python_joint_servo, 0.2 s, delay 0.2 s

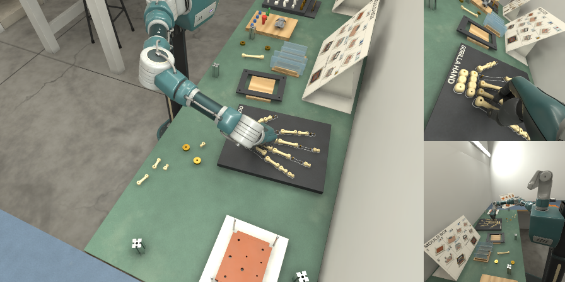R joints 93 52 -107 59 137 -77 -90, 588 -311 49, -2 0 -100, 4 100 -1, 0, tips 15 37 125, 17 57 127, 6 45 62, -10 43 55, -22 42 51. Torso joints 658. Base. Camera 845 -866 877, -38 47 -80, 79 62 -1
arm.servo_j([1.629, 0.910, -1.869, 1.027, 2.386, -1.344, -1.574])
arm.gripper.move(0.000)
arm.move_thumb(0.015, 0.037, 0.125)
arm.move_index(0.017, 0.057, 0.127)
arm.move_middle(0.006, 0.045, 0.062)
arm.move_ring(-0.010, 0.043, 0.055)
arm.move_little(-0.022, 0.042, 0.051)
torso.move(0.658)
base.move(0.000, 0.000, 0.000)

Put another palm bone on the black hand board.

arm.servo_j([1.629, 0.909, -1.869, 1.023, 2.389, -1.341, -1.548])
arm.move_thumb(0.017, 0.052, 0.120)
arm.move_index(0.019, 0.041, 0.121)
arm.move_ring(-0.011, 0.044, 0.055)
arm.move_little(-0.021, 0.041, 0.051)
